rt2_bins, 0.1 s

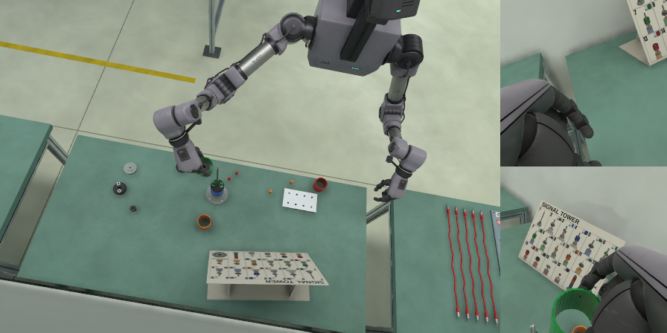R 578 -444 371, -18 33 -93, 91 40 -3, 34, tips 15 12 124, 23 78 126, 5 45 63, -12 43 56, -28 40 51. L 469 279 160, -1 -30 -95, -99 -10 4, 14, tips 15 -26 125, 22 -67 126, 5 -43 74, -11 -40 66, -27 -37 59. Base. Camera 1042 -317 1452, -42 3 -91, -15 98 10

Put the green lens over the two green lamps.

0 123 134 127 128 128 128 204 128 128 128 128 128 128 128 128 128 128 128 128 128 128 128 128 128 128 128 128 128 217 128 128 128 128 128 128 128 128 128 128 128 128 128 128 128 128 128 128
